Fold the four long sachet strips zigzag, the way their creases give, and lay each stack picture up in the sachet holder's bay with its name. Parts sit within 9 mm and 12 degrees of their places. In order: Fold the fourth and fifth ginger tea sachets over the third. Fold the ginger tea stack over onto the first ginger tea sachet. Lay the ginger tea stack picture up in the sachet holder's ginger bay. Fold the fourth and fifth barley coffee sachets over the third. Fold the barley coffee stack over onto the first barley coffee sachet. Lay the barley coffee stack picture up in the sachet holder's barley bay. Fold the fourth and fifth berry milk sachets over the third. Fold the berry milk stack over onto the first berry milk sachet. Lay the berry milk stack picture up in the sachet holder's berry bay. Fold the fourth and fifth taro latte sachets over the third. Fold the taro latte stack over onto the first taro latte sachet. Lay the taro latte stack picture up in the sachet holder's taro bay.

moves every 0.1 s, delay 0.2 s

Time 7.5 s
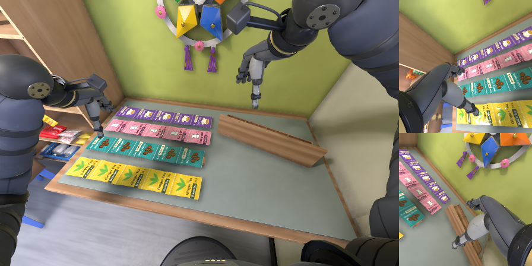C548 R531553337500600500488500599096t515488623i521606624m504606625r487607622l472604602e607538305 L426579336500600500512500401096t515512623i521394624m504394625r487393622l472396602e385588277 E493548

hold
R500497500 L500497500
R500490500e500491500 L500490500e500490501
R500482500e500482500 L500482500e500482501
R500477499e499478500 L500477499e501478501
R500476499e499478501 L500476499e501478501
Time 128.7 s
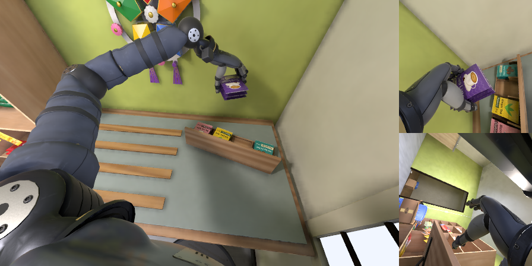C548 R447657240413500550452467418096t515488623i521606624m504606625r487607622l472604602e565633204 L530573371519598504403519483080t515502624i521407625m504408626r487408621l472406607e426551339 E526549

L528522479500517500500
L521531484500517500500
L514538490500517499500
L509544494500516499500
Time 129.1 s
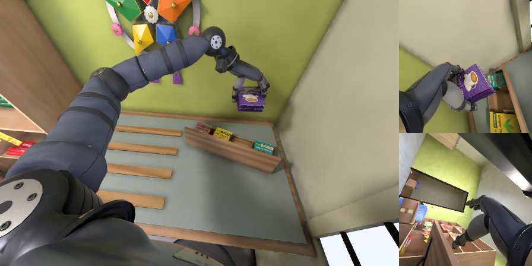C548 R447657240413500550453467418096t515488623i521606624m504606625r487607622l472604602e565633204 L545579361519598499402519510080t515502624i521407625m504408626r487408621l472406607e439555342 E526549

L504549497500515500500e515525498
L501551499500513500500e513524497
L500551500500510500500e510525495
L500547500500506500500e508522495
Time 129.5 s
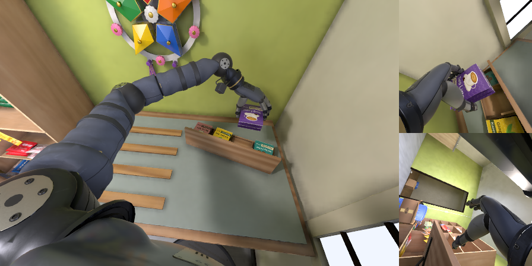C548 R447657240413501550452467418096t515488623i521606624m504606625r487607622l472604602e566633204 L550595357519598494407520531080t515502624i521407625m504408626r487408621l472406607e447566342 E526549

L499538500e505517496
L500528500
L500518500
L500509500
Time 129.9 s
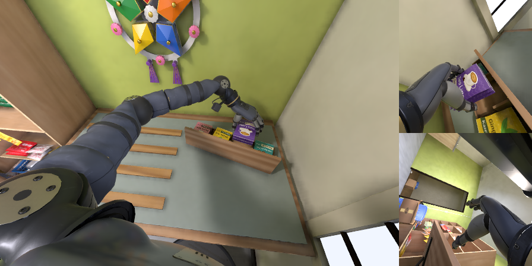C548 R447657240413501550453467418096t515488623i521606624m504606625r487607622l472604602e566633204 L550618357518598491412520543080t515502624i521407625m504408626r487408621l472406607e450576340 E526549

L500503500
hold
Ll500502501
hold
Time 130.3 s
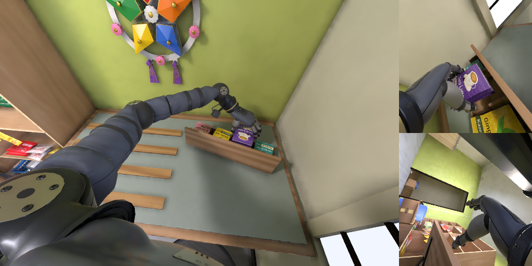C548 R447657240413501550453467418096t515488623i521606624m504606625r487607622l472604602e566633204 L550624357518598492412520542080t515502624i521407625m504408626r487408621l472406607e451578339 E526549

L499500499
L499502498
L499505497
L498510496
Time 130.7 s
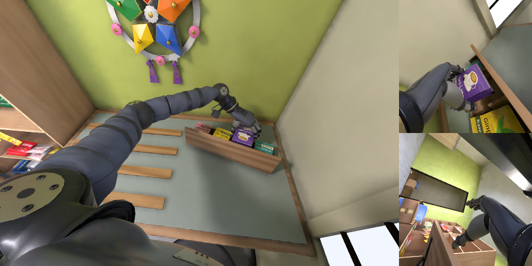C548 R447657240413501550453467418096t515488623i521606624m504606625r487607622l472604602e565633204 L549624357518598492412520542080t514502624i521407625m504408626r487408621l472405607e451579339 E526549

L499515497500500501500
L500520498501500502500
L501521499502500503500
L501518499502500504500
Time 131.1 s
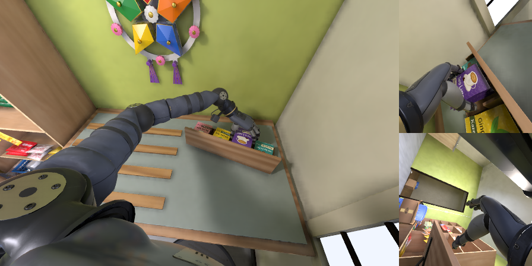C548 R447657240413501550453467418096t515488623i521606624m504606625r487607622l472604602e566633204 L549630356517598492411519542080t514502624i521407625m504408626r487408621l472405607e450581338 E526549

L501514499502500503500
L500509500501500502500
L499505500t500477500r500504501
hold
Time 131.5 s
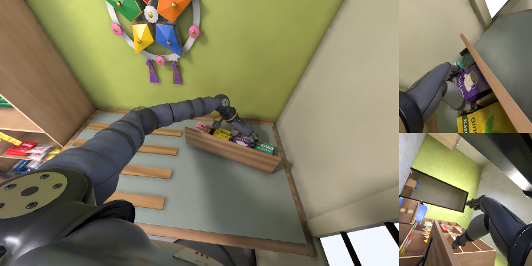C548 R447657240413500550453467418096t515488623i521606624m504606625r487607622l472604602e565633204 L549637356512599495411513543080t514502624i521407625m504408626r487408621l472405607e453583337 E526549

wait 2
Lt500487501i500505501m500502500r500502500l500502501
Lt500499500i500501500m500501500r500501500l500501500
Lt500501500i500499500m500499500r500499500l500499500
Lt500502500i500498500m500497500r500497500l500497499
Lt500502500i500496500m500495500r500495500l500496498
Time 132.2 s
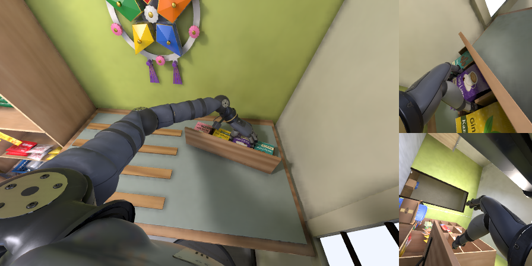C548 R447657240413501550453467418096t515488623i521606624m504606625r487607622l472604602e566633204 L549638356512599495411513543081t515503624i521406626m504407626r487407622l472405607e453583337 E526549

Lt500505500i500493500m500490500r500491500l500493496
Li500494500m500490500l500493496
Ll499494497
Lm500497499l499496498
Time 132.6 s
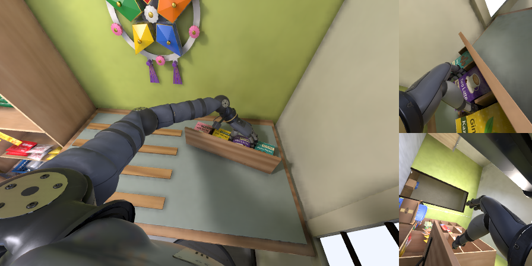C548 R447657240413501550453467418096t515488623i521606624m504606625r487607622l472604602e566633204 L549638356512599495411513543090t515507624i521401626m504402626r487402622l473403606e453583337 E526549

Lm500498499
Lt501500500r501499500l500499500
hold
hold
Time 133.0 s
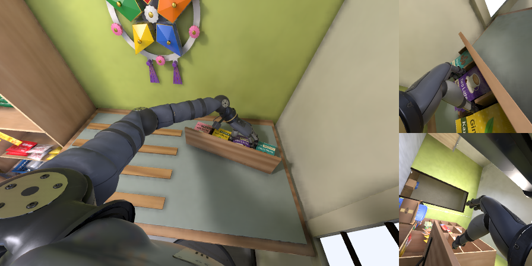C548 R447657240413501550453467418096t515488623i521606624m504606625r487607622l472604602e566633204 L549638356512599495411513543096t515509624i521398625m504398625r487397622l472397603e453583337 E526549

L501496500e500494502
L501491500
L500483500
L500475500
L500465500m500501500
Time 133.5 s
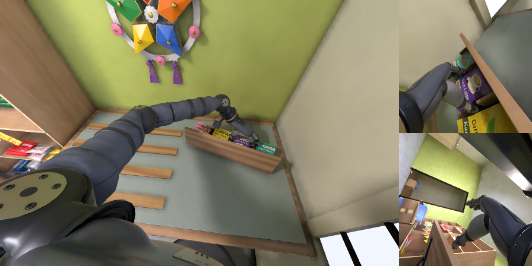C548 R447657240413501550453467418096t515488623i521606624m504606625r487607622l472604602e565633204 L549636356512599495411513543096t515509624i521398625m504396625r488397622l472398603e453582338 E526549

L499459499
L496458496
L492460492e486480505
L485465486e479481504
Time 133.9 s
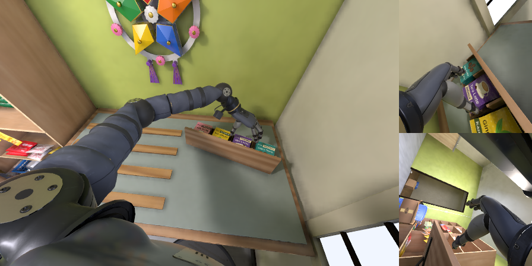C548 R447657240413501550453467418096t515488623i521606624m504606625r487607622l472604602e565633204 L549622355512599495411513543096t515509624i521398625m504397625r488397622l472398603e451576340 E526549

L480471481
L481477481
L484482484
L490488489
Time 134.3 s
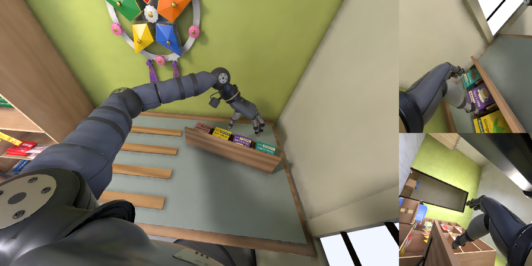C548 R447657240413501550453467418096t515488623i521606624m504606625r487607622l472604602e566633204 L543606350512599495410513543096t515509624i521398625m504397625r488397622l472398603e442568341 E526549

L494493493
hold
L499499500
hold
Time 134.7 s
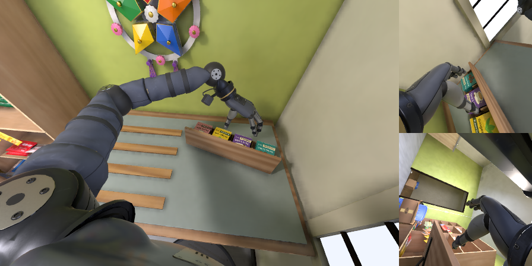C548 R447657240413501550453467418096t515488623i521606624m504606625r487607622l472604602e566633204 L538601344512599495411513543096t515509624i521398625m504397625r488397622l472398603e436566341 E526549

hold
hold
hold
hold
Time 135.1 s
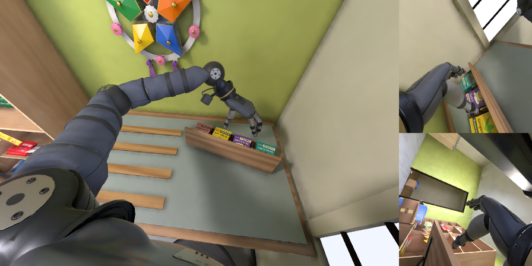C548 R447657240413501550453467418096t515488623i521606624m504606625r487607622l472604602e566633204 L538600344512599495411513543096t515509624i521398625m504397625r488397622l472398603e436566341 E526549

hold
hold
hold
hold
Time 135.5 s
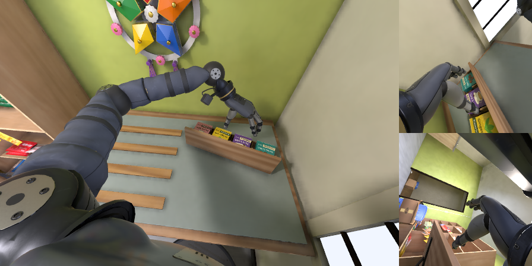C548 R447657240413501550453467418096t515488623i521606624m504606625r487607622l472604602e566633204 L538600344512599495411513543096t515509624i521398625m504397625r488397622l472398603e436566341 E526549

hold
hold
hold
hold
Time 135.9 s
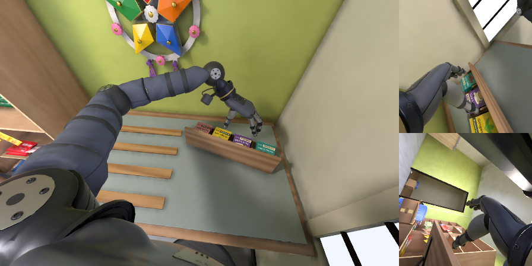C548 R447657240413501550453467418096t515488623i521606624m504606625r487607622l472604602e566633204 L538600344512599495411513543096t515509624i521398625m504397625r488397622l472398603e436566341 E526549

done
